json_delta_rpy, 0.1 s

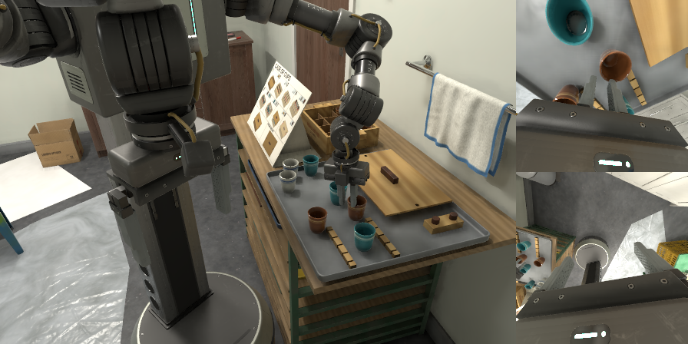R 544 -275 430, 0 0 -100, 0 -100 0, 110. L 423 302 79, 10 2 -99, 97 23 10, 22. Base. Camera 863 -449 718, -62 58 -53, 71 70 -7

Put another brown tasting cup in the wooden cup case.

{"left": {"position": {"x": -0.4, "y": 1.0, "z": 2.8}}}
